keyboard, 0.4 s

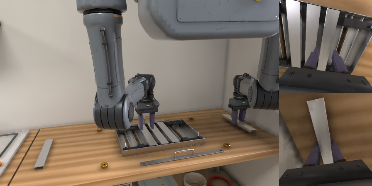R 503 427 986, 0 100 0, -97 0 -23, 33. L 23 390 867, 0 100 0, -97 0 -24, 40. Base. Camera 458, -1 26 97, 100 3 0

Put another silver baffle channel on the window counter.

R> f13 x10 L> d1 f27 s2
